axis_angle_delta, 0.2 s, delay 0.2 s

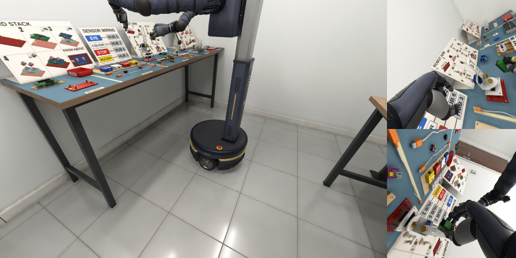R 555 118 1031, 93 -21 -31, 24 97 5, 15, tips 15 32 124, 24 62 125, 6 61 126, -10 42 56, -22 42 51. L 696 242 1082, 15 -21 -97, -55 79 -26, 19, tips 15 -23 124, 15 -71 126, 6 -43 74, -10 -40 66, -21 -39 60. Base. Camera -370 1203 1127, 39 -73 -55, -88 -48 2

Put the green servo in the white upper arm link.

right position: 3.5 -0.7 2.3; rotation: -0.56 -0.60 0.57 21.8; gripper: 0.0; thumb: 0.2 2.0 -0.7; index: -0.2 -0.9 -0.4; middle: 0.0 -1.0 -0.5; ring: 0.0 0.0 0.0; little: 0.0 0.0 0.0
left position: 0.0 0.0 0.1; gripper: 1.9; thumb: 0.0 0.0 0.0; index: 0.0 0.1 0.0; middle: 0.0 0.0 0.0; ring: 0.0 0.0 0.0; little: 0.0 0.0 0.0
base: 0.0 0.0 0.0
